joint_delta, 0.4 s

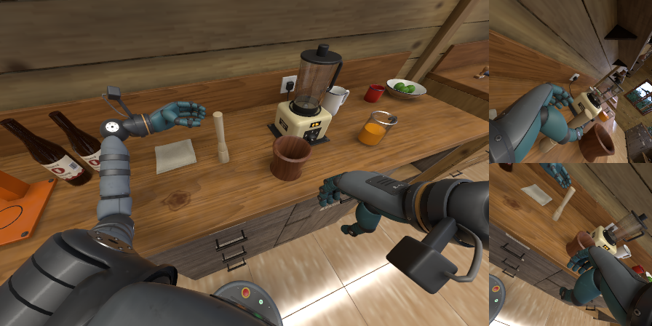R joints 102 59 -77 141 -92 71 -138, 319 -71 186, 0 0 -100, 71 71 0, 44, tips 15 18 124, 21 76 125, 4 76 125, -12 77 122, -27 79 109. L joints 8 39 39 94 96 -72 32, 460 350 201, 37 -91 -17, -93 -38 0, 56, tips 15 -11 124, 21 -82 125, 4 -83 125, -12 -83 122, -27 -85 109. Torso joints 735. Camera 124 34 493, 59 28 -76, 43 -90 0

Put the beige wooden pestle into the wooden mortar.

R500500500500500500500501t500500500m500500500r500500500l500500500 L504468452546458544528501t500500500i500500500m500501500r500501500l500499500
